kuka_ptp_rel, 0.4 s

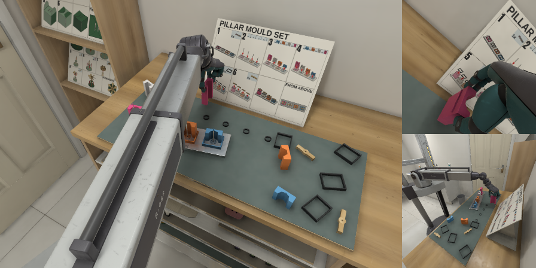R joints -34 87 210 -13 -52 21, 721 439 124, 1 -1 -100, 95 31 0, 51, tips 15 13 122, 24 79 123, 7 79 123, -8 29 64, -17 31 56. Torso joints 708. Base. Camera 158 -107 710, 46 49 -74, 70 -71 -3

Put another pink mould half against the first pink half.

PTP_REL {A1 -0.13, A2 0.92, A3 -1.0, A4 0.07, A5 -0.92, A6 -0.10}
GRIP(35.8)
